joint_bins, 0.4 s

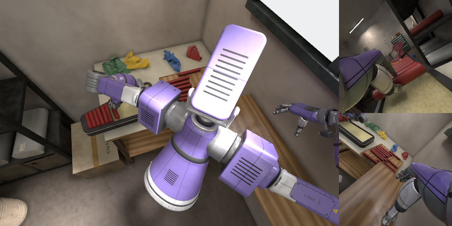R joints 69 94 -16 125 125 -79 -24, 331 -270 372, 0 0 -100, 47 88 0, 96, tips 15 -12 123, 21 106 124, 4 106 125, -13 107 122. L joints 98 108 -123 117 60 -111 173, 22 561 98, -43 20 -88, 80 -37 -47, 10, tips 15 -30 124, 15 -66 125, 7 -45 63, -10 -43 56. Torso joints 456. Base. Camera -229 -63 1006, 41 30 -86, 60 -80 0

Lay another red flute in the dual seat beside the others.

129 127 130 128 129 126 129 255 128 128 128 128 128 128 128 128 128 128 128 128 129 127 124 126 126 134 127 0 128 128 128 128 128 128 128 128 128 128 128 128 126 128 128 128
